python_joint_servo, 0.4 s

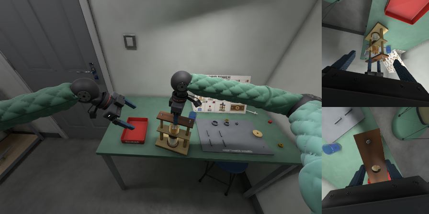R joints 74 48 -74 129 84 -100 16, 584 -146 241, 0 -1 -100, -89 46 0, 57. L joints 73 57 -72 136 90 -58 -19, 559 70 304, 9 -65 -75, 99 -3 15, 109. Torso joints 680. Base. Camera 147 -9 690, 76 -9 -64, -12 -99 0
right.servo_j([1.294, 0.843, -1.292, 2.259, 1.461, -1.743, 0.287])
right.gripper.move(0.057)
left.servo_j([1.281, 0.999, -1.259, 2.372, 1.570, -1.008, -0.328])
left.gripper.move(0.109)
torso.move(0.680)
base.move(0.000, 0.000, 0.000)

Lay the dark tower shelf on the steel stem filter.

right.servo_j([1.289, 0.844, -1.294, 2.258, 1.455, -1.740, 0.285])
right.gripper.move(0.048)
